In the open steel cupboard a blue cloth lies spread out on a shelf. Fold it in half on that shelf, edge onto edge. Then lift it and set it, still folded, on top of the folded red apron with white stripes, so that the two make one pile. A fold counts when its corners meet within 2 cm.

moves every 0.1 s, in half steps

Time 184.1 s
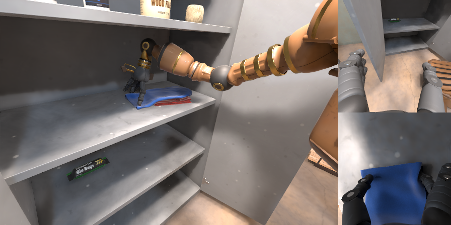C527 R465574422476595479449506586101t500440645i523601630m500559647r477603629e556539401 L507613196461542582591501542126t500576645i523426647m500426647r477426647e606549150

R502506499504500502500
R500504500504500502500
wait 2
R500502500m500500499
hold
Rt500500499
R500502500499500498500
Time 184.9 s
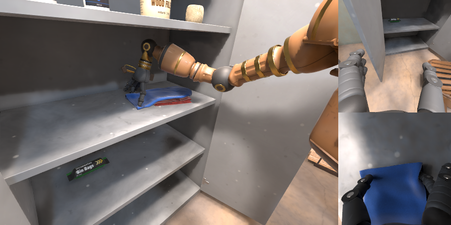C527 R465575422475595481449503586102t500440645i523601630m500559646r477603629e557540402 L507613196461542582591501542126t500576645i523426647m500426647r477426647e606549150

Rt500497499m500502500
R502502499499500498500t500497500m500502501
R502502496t500496500m500503501
R504502495t500495500m500505501
R504502495
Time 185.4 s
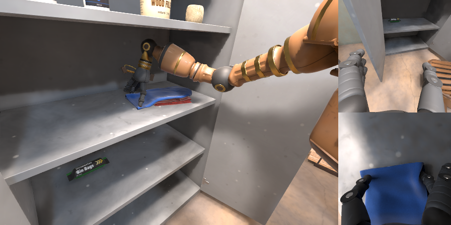C527 R466575421475595481449504586109t500436644i523601630m500562646r477603629e557540402 L507613196461541582591501542126t500576645i523426647m500426647r477426647e606549150

R502502496t500494500m500506500
R502504496t500495500m500505500
R504504495t500493500m500507500
R504502495t500494499
Rt500496499
